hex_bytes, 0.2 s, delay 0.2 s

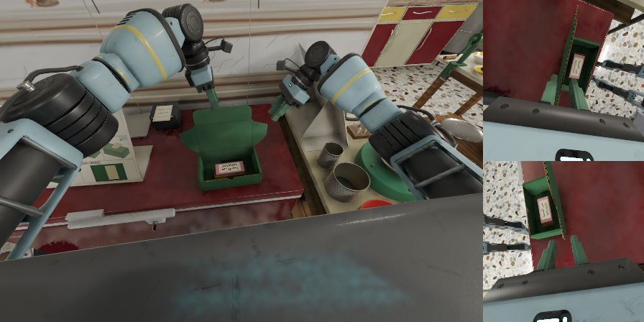R 113 400 519, -55 83 -13, -16 5 99, 29. L -81 336 492, 25 97 -1, 16 -5 -99, 24. Base. Head -8 52. Camera 609, 0 79 61, 100 0 0

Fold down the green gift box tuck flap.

800800800800800800C678038068C1800800800C80800800800800800
